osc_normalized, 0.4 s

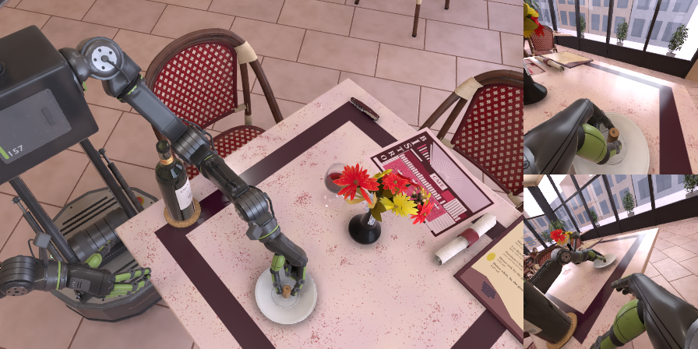R 411 18 101, -20 82 -54, 97 23 -1, 96, tips 15 -12 123, 21 105 125, 4 107 125, -13 107 122, -28 104 102. L 689 272 39, 48 -49 -72, -73 -68 -2, 9, tips 16 -29 125, 16 -61 125, 7 -45 63, -10 -43 56, -22 -41 51. Camera 882 4 1050, -40 36 -84, 64 77 2

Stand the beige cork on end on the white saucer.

[0.002, 0.000, -0.001, 0.000, 0.000, 0.000, -1.00, 0.000, 0.000, 0.000, 0.000, 0.000, 0.000, 0.000, 0.000, 0.000, 0.000, 0.000, 0.000, 0.000, 0.000, 0.000, -0.007, 0.005, 0.039, 0.000, 0.000, 0.000, -0.10, -0.008, 0.205, 0.001, -0.007, -0.221, 0.002, 0.000, 0.007, 0.040, 0.002, 0.010, 0.039, 0.003, 0.014, 0.039]
